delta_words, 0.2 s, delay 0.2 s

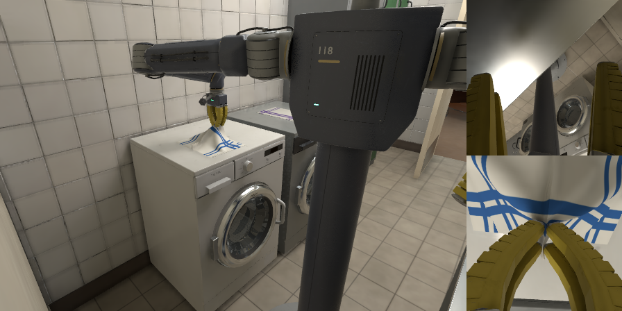R -80 388 1268, 0 100 0, -70 0 72, 1. L 287 148 205, 0 100 0, -100 0 -5, 110. Camera 1319, 0 40 92, 100 1 0

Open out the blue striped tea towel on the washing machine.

R left 2 up 2 near 2 open 1
